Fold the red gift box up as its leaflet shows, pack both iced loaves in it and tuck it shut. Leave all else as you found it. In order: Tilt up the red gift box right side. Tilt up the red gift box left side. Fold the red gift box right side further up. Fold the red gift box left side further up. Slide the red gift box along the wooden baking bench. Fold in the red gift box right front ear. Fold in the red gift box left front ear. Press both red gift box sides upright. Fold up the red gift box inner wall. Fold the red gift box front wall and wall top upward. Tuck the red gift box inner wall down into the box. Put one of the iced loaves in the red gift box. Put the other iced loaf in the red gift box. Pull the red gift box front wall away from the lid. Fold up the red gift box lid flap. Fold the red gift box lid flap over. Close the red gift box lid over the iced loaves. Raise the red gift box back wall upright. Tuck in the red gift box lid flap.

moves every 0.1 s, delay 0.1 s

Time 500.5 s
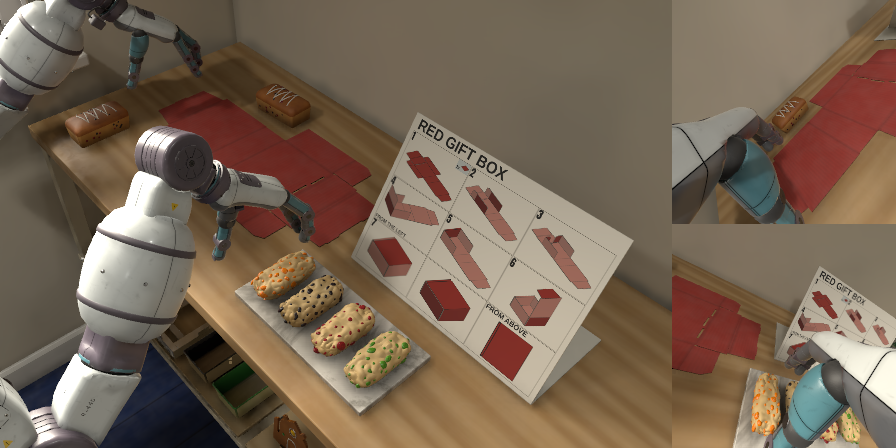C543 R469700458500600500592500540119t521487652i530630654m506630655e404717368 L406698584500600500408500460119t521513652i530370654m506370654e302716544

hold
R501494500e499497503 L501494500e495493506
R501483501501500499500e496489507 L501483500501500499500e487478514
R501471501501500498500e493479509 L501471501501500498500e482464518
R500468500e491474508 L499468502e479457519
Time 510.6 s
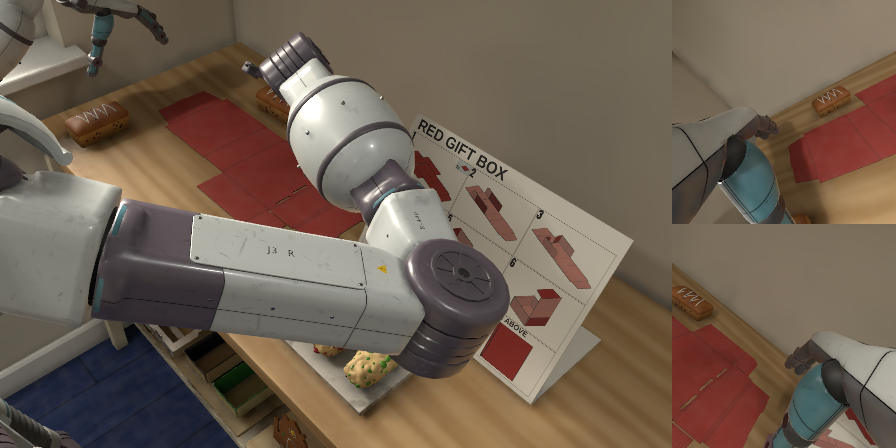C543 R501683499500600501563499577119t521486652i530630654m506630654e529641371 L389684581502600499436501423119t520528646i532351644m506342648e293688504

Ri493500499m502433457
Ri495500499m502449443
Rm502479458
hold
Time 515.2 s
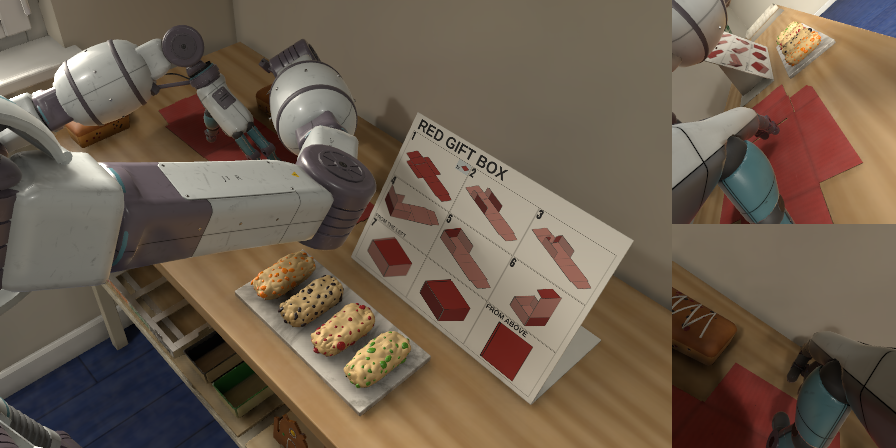C543 R496726563493600494574509567030t524523635i524593636m508555593e497656434 L449723546509598515423497564119t520528646i533351644m506342648e328690512

R499521502 L499521503
R498513501 L500515502500501500500
R497505497 L500513500
R494504493 L499512499
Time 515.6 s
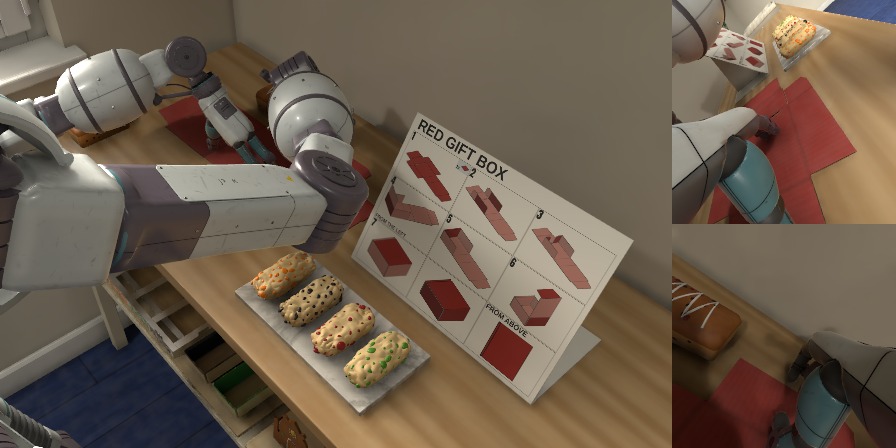C543 R495732564493600495574508567030t524523635i524593636m508555593e494659435 L448730547509599515424497564119t520528646i533351644m505341648e328691511

R494503493 L499512498i499503502m501501501
R494502494 Lt500499500i500507504m503503501
R496501496 Lt500498500i501507504m505504502
R496500496 Lt499495502i502507504m506505503
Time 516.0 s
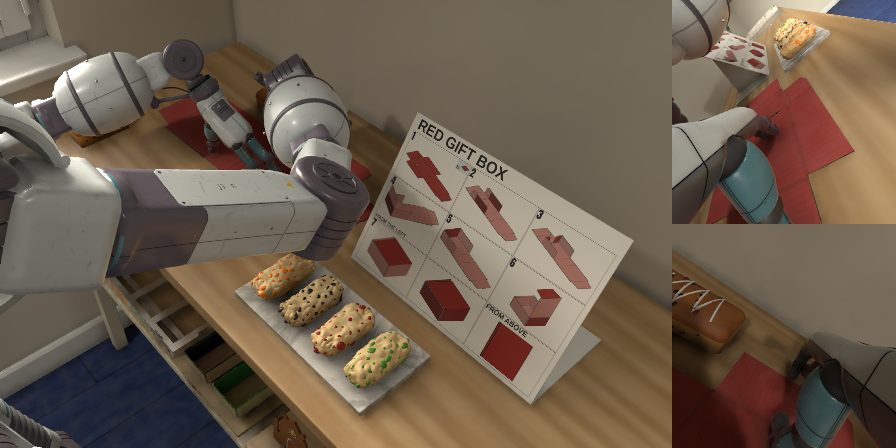C543 R493732561494600495574508567032t524523635i524598637m508555593e495660433 L448731547511598514423500564119t518530645i531351645m504341647e327692510

R497498497498500501500i500494500 L500509500t499488505i503507504m507505504
R497496497497500502500 Lt502485507i503506504m507506504
R497493498497500503500i501490499 Li502504502
R497491499497500504500i501489498e503492503
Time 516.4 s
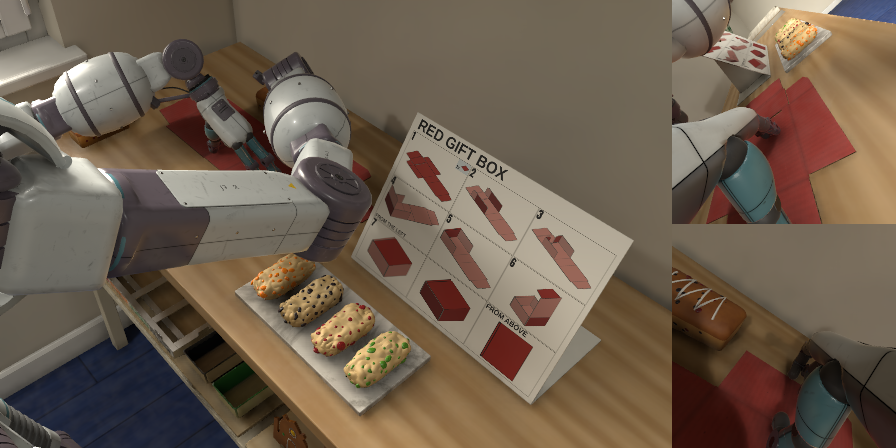C543 R492731560492599493574510566034t524523635i523601638m508555593e495660432 L448731547511598513423500564119t517528646i534352645m508341648e327692510

R497489499496500505500i502487497
R496488499495500505500i502485497
R493488498494500506500i502484496
R492487497493499507500i503483496
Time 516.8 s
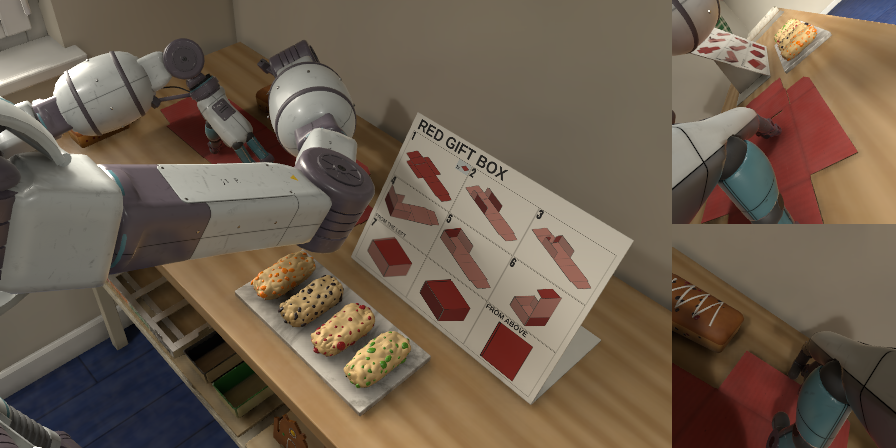C543 R492727559486598488573518565034t524523635i523600638m508555593e496657434 L448731547511599513423500564119t518526647i535353646m509342649e327692510

R490486496493499508500i503482495
R489486495493499508500i503481495
R487489494493499508500i503480494
R485492493494499507500i503481495 L501509501
